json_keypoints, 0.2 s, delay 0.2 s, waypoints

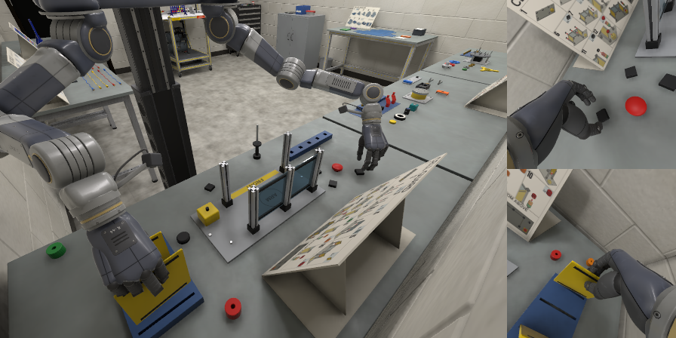R 610 -310 161, 0 0 -100, 100 8 0, 0, tips 15 39 124, 24 53 125, 7 54 125, -10 40 60, -21 40 54. L 605 439 52, 0 0 -100, -80 60 0, 44, tips 15 -18 124, 23 -77 126, 7 -77 125, -10 -40 66, -21 -39 60. Base. Camera 875 -306 568, -60 50 -63, 64 77 0
{"right": {"points": [609.8, -310.6, 280.6, 599.7, -311.3, 160.6, 619.6, -309.7, 160.6], "thumb": [15.1, 39.3, 123.8], "index": [23.7, 53.2, 125.3], "middle": [6.7, 53.5, 125.0], "ring": [-9.6, 40.0, 59.9], "little": [-20.6, 39.8, 54.2]}, "left": {"points": [604.7, 439.6, 172.0, 578.9, 458.6, 52.0, 630.2, 420.2, 52.0], "thumb": [15.0, -17.6, 124.3], "index": [23.4, -76.8, 125.6], "middle": [6.7, -76.6, 125.3], "ring": [-9.8, -39.7, 66.1], "little": [-21.2, -39.2, 59.8]}, "base": [0.0, 0.0, 0.000]}

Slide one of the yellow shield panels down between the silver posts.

{"right": {"points": [598.4, -285.8, 315.9, 589.0, -287.1, 195.9, 608.3, -281.9, 196.0], "thumb": [17.0, 54.7, 117.6], "index": [21.7, 44.8, 122.1], "middle": [5.4, 46.0, 121.2], "ring": [-9.7, 41.0, 57.2], "little": [-20.6, 39.7, 52.4]}, "left": {"points": [604.5, 440.0, 171.0, 578.2, 459.4, 51.0, 630.6, 420.4, 51.0], "thumb": [15.1, -16.3, 124.4], "index": [23.4, -76.1, 125.5], "middle": [6.8, -77.0, 125.4], "ring": [-10.0, -39.9, 65.7], "little": [-21.5, -38.8, 59.6]}, "base": [0.4, 0.0, 0.000]}
